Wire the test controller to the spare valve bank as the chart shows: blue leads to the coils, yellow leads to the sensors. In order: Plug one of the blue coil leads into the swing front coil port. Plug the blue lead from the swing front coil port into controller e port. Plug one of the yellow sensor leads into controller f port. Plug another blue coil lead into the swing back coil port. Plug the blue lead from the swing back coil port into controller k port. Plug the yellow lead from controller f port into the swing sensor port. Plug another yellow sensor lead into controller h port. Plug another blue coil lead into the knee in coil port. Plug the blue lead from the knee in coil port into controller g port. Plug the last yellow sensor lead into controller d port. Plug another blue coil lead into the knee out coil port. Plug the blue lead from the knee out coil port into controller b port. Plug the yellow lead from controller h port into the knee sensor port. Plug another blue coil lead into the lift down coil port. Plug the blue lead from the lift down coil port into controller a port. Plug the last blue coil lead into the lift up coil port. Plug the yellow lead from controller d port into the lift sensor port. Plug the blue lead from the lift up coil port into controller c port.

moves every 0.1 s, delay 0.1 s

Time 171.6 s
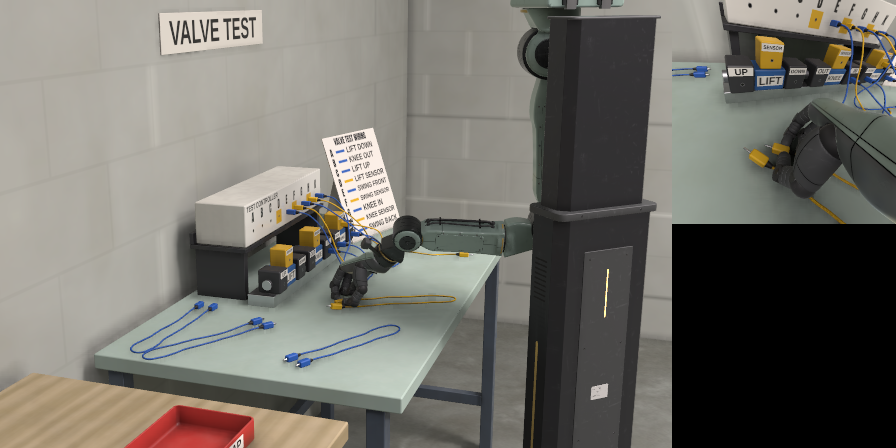C514 R499691784464591479450500586001t522541628i526568631m508553579r487549572e624635766

Rm500501497r500501497
R500497501
R500487501500501500500
R496470500500505500500t504517492i503482489r500502498
R492453500500510499500t503513495i502486492m500501499
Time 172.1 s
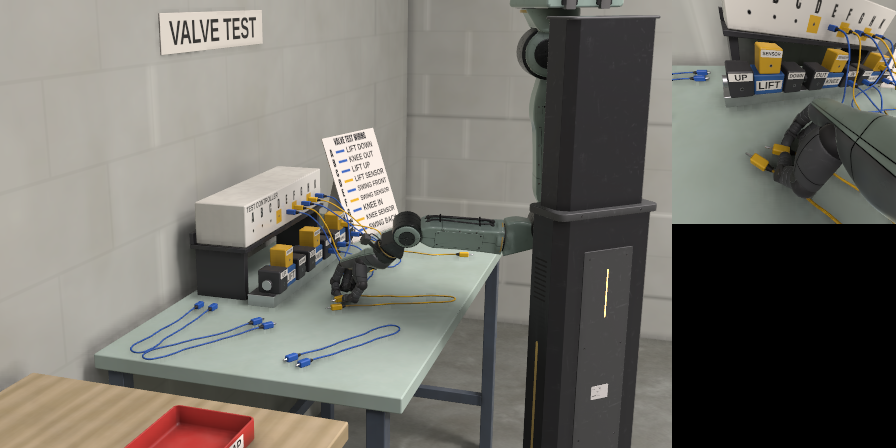C514 R499687784463591479451500587001t520542628i525569632m508554576r487550568e624635766

R488441499500514500500t503512495
R487437499500518501500t503514494i503485491
R489435499500520503500t504516492i504483489
R493434499500519506500t504518491i504481488m500499501
R498433498501516508500t504519490
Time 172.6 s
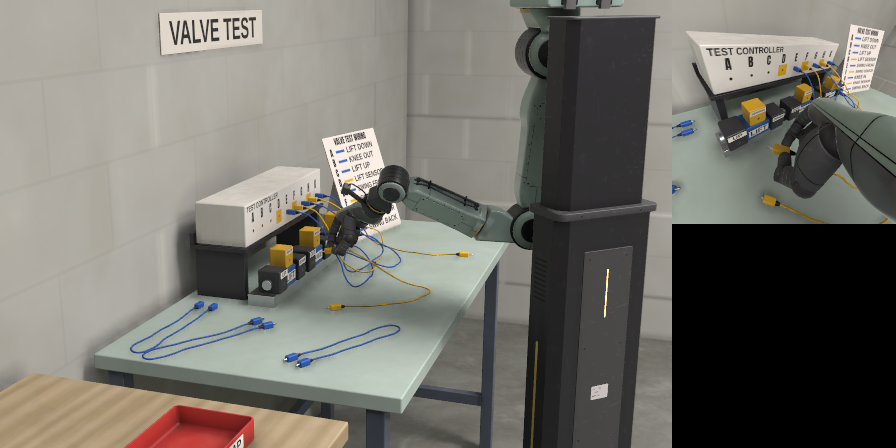C514 R493653784455589492481499598001t520541628i524569632m508555575r487552567e611635767

R502433498502514510500
R505434498503513512500
R507434498504511513500
R508434498504510513500
R508434498505510514500
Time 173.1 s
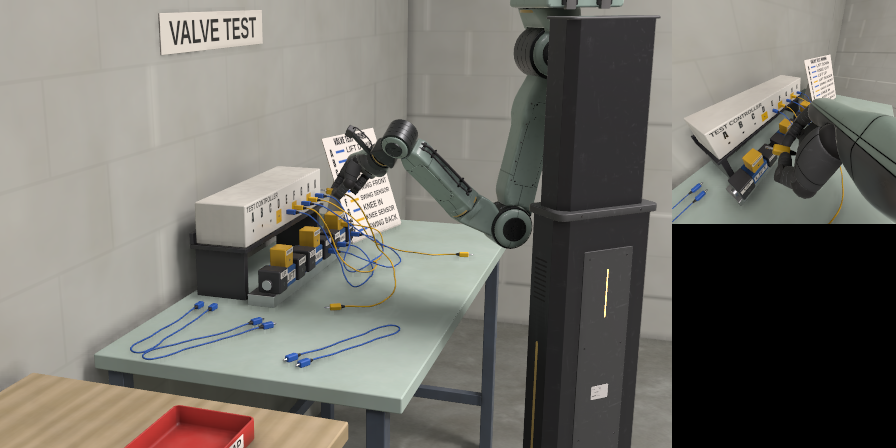C514 R495615784436577510506492600001t520542628i524569632m508554576r487552567e597633763

R508435497506510514500
R508435497507510514500
R507434497507510514500
R505434497507510514500
R503434497508510513500
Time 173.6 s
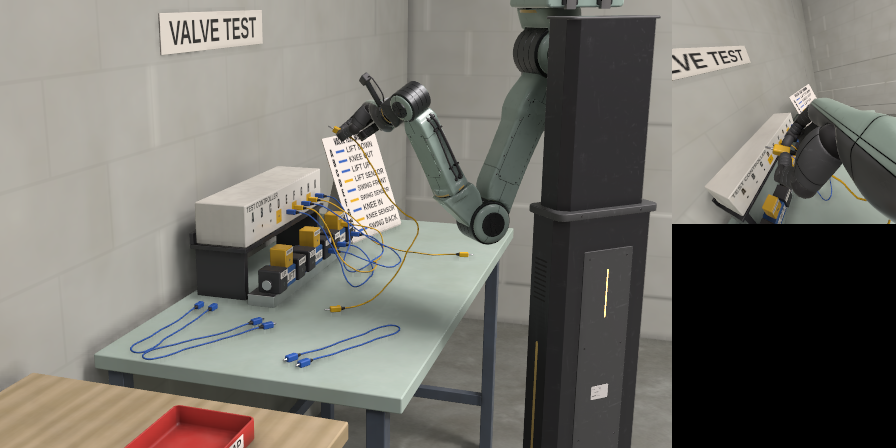C514 R498578783423555531528486595001t520542628i524569632m508554576r487552567e582628754

R502433497508510511500
R502435497507509510500
R501438498506507508500
R502444499505506506500
R503451501504505504500
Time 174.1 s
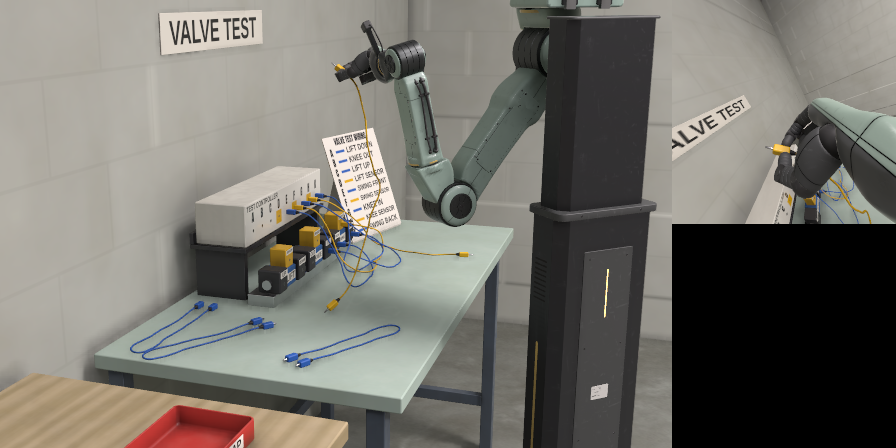C514 R499542783421537549545481587001t520542628i524569632m508554576r487552567e560614741

R505459502503505503500
R507467503502505502500
R509476504502505501500t505517492i504482489
R511484506502505501500t505515493i504483490
R513491507502506501500t504513494i503485491m500500499
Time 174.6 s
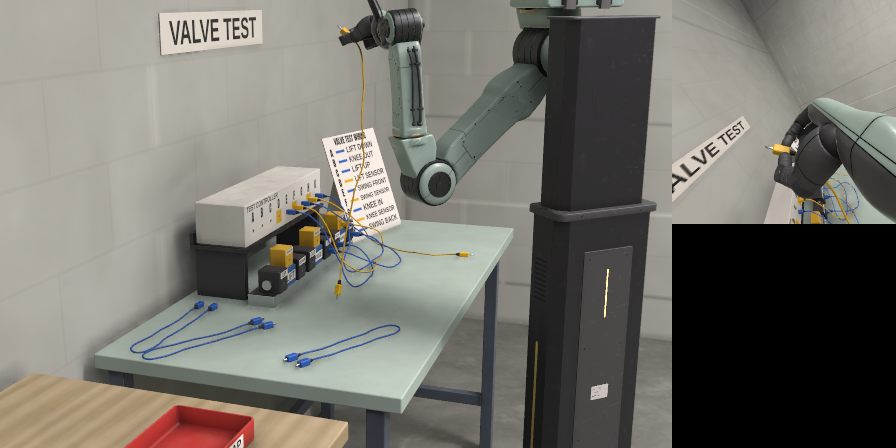C514 R503523784425532558554479581001t520542628i524569632m508554576r487552567e547600734

R515496507502508501500t503509496i502489494m500501499
R516499508503509501500i502490494
R518500508503509500500
R520500509502510500500m500500501
R521500510503511500500
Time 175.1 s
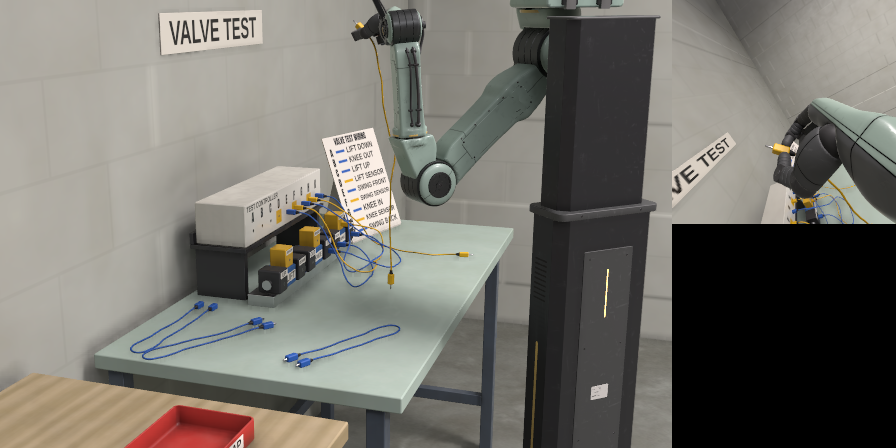C514 R513522789435529570566476571002t521541628i524569632m508555575r487552567e547601734

R521500510503511500500t503511495i503488493
R520500510502510500500t502510496i502489494
R518501509502509499500
R516502509502509499500t502509496i501490494
R516504512502508500500
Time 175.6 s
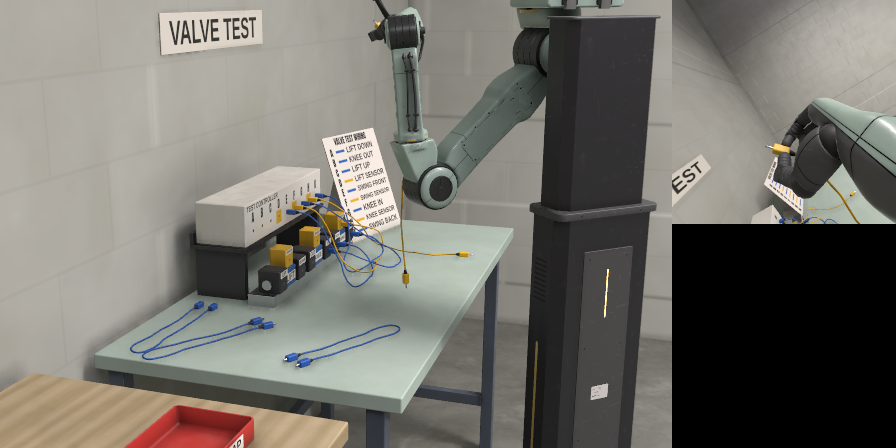C514 R525522795449525582578472556001t521541628i524569632m508555576r487552567e549603737

R516507516502506500500
R517513520501506499500
R518518524501506499500
R519524527500506498500
R519531529499506497500t503510496i502489494
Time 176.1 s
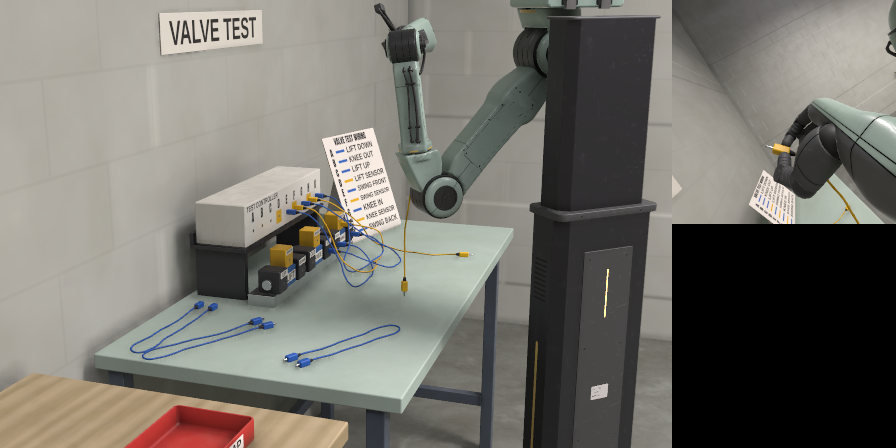C514 R534529806460523589584470546002t521541628i524569632m508555576r487552567e553611746

R519538531499507496500t503512495i503487493
R519545534498509494500t503514494i503486491
R520549536497510494500t503516493i503484490
R522549538497510494500t504517492i503482489
R519551537497509494500t504519490i504481487
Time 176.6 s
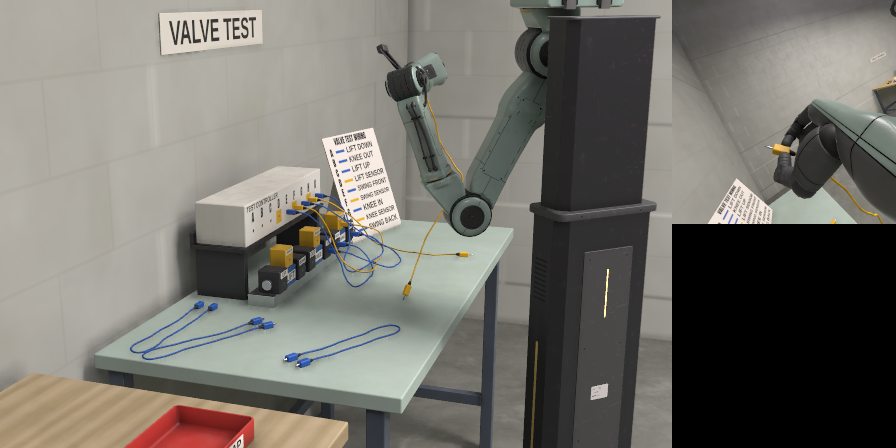C514 R546553825476529593587463533001t520541628i524569632m508555576r487552567e574626762

R513555534497508496500
R501559527497505498500
R487561518496500499500
R472556509492495499500
R459548502488490500500
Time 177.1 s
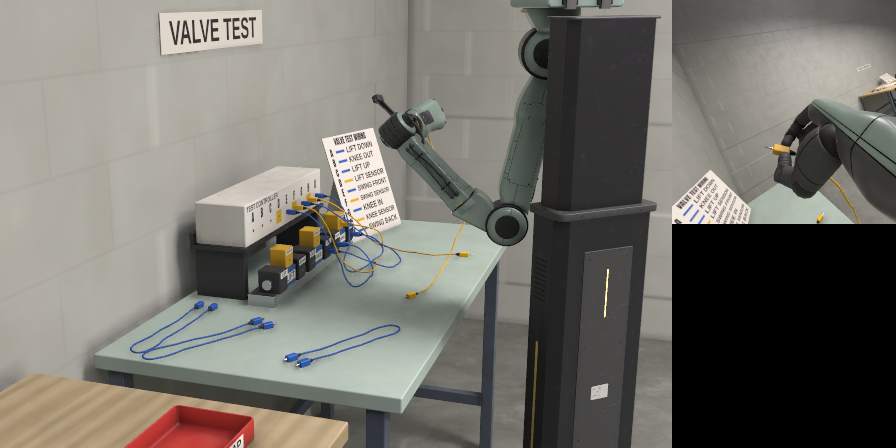C514 R548585840485535593587460529001t520541628i525569632m508555576r487552567e598633769

R451540497485488500500
R447534494484487499500
R445531492483486498500
R444532492483486496500
R445533493484487495500
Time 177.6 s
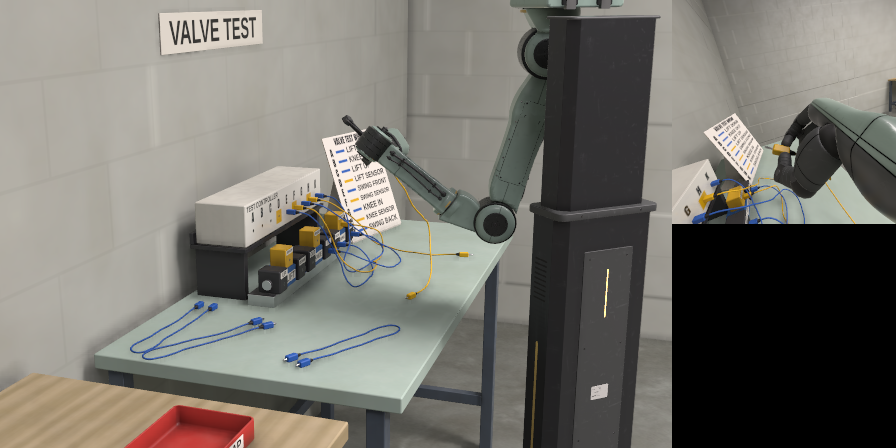C514 R519607838468558575577470557001t520541628i525569632m508555576r487552567e591632769

R446534494484487495500
R448537495484486495500
R451540497484485495500
R454541500484484494500
R457542504483483493500
